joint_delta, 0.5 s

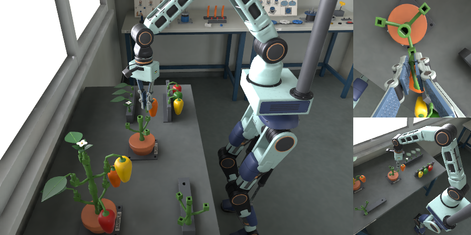R joints -5 33 11 95 -7 52 -41, 536 122 204, 0 1 -100, 86 -50 0, 11. Torso joints 411. Base. Camera 473 1094 821, -5 -82 -58, -100 6 0

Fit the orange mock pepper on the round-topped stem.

R502522499500500487498490 B500500500
